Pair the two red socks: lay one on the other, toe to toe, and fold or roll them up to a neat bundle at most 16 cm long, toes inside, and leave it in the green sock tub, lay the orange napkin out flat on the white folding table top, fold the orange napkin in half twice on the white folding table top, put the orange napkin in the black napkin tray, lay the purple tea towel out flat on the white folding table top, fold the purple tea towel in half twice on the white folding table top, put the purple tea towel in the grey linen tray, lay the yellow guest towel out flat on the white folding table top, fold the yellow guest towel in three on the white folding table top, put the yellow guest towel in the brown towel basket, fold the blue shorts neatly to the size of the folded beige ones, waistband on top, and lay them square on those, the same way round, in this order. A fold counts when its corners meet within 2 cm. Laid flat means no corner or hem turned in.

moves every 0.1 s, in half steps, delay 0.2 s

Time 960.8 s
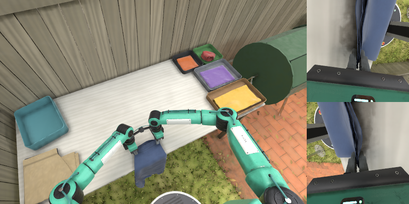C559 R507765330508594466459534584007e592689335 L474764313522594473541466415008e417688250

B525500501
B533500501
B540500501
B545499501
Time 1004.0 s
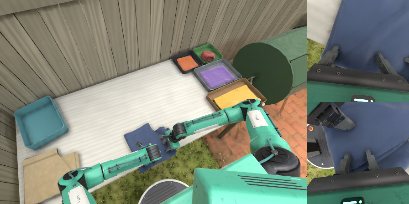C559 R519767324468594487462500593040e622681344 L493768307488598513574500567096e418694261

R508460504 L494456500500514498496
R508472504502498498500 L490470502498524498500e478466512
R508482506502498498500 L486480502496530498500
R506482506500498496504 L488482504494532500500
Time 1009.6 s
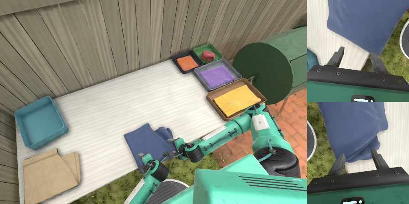C559 R527749320460582540463446575068e630684338 L485749299462584539545554428069e449727208

R500500494508500502500 L502500494506504508500e557504455
R502502486516500506500 L504500488512512516500e507496462
R506508478522502508500 L506508480518512518500
R509516474526502511500 L509516472522506516500
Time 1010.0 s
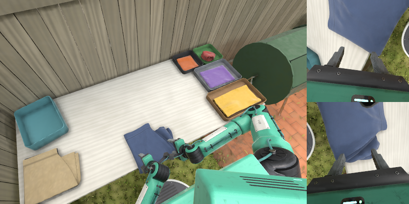C559 R527749319459580543464442573068e630684337 L486749298460581542541557429069e466729196

R513522472526500513500 L513524468526502515500
R515524472526500513500 L515524470526500513500
R515524472526500513500 L515524470526500513500
R513524470526500513500e499530470 L515524470526500513500
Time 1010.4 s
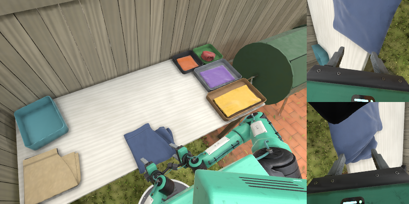C559 R530753314453568557470427562068e631691331 L488753293453568556530572438069e462727187

R511534472528500515500e491534468 L513532474528500513500
R506546478532500517500e485540464 L508542480532500515500
R506554482534500517500 L506550484534500517500
R506552482532500515500 L508552486532502515500
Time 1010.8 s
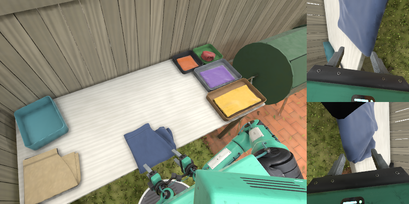C559 R532760309447550569478414546068e631698323 L491760287447550568523586454069e460724180

R504536486524500511500 L506538488524502511500
R502514492
hold
hold
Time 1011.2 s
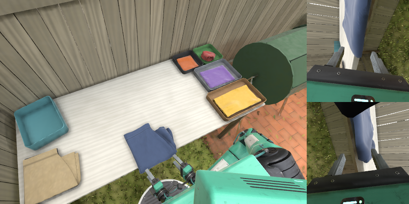C559 R533769306443530577487405527068e627707315 L492769285443530577513595472069e460725180

hold
hold
R490498520508500504505 L490498520506500504504
R479496542514500506500 L481498540514500506500
R477496544514500506494e480500516 L477498544516500506497
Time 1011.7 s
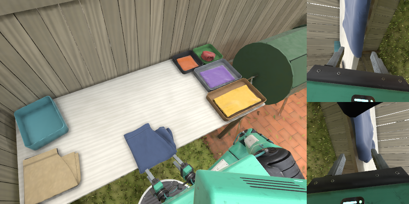C559 R533769306444530577487405528068e627707315 L492769285443531576514595472069e460725180

R483494536514500506484 L479496538514500506484
R490494520512500506500 L486494522510500506500
R494494508510500506487 L492494510510500504487
R498494500 L498496500508500504500
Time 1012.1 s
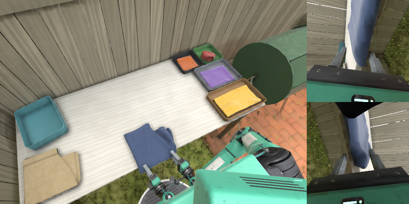C559 R529769315442520579491402518057e623707317 L488768293442520579509598482057e459726186

R500494496504500502486 L500498498506500502486
R502498496 L502500496
R502502496502500500490 L502500496500500500490
R502502496502500500490 L502502496500500500490
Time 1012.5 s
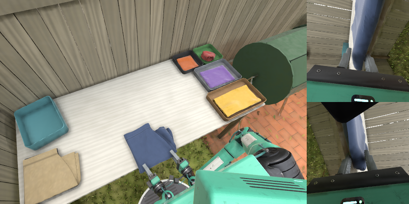C559 R529768316442514580494401513030e622708317 L487768295442514580506599487030e459727188

R500504496500500500496 L502504496500500500496
R500502496
hold
R500498498500500500491 L500498498500500500491
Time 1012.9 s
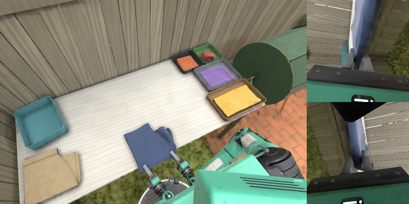C559 R529769315442513580494401512017e622708316 L487768294442514580506599487018e460727188

R500498498500500500491 L500500498500500500491
R500498498500500500494 L500500498500500500493
R500498498500500500494 L500500498500500500493
R500498498500500500495 L500498498500500500493
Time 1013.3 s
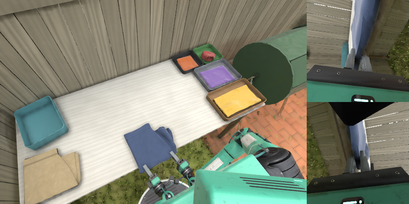C559 R529769315442514580494401513012e622709316 L487769294442514580506599487015e460727188

hold
hold
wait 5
Le484502518
L500498498e461502541
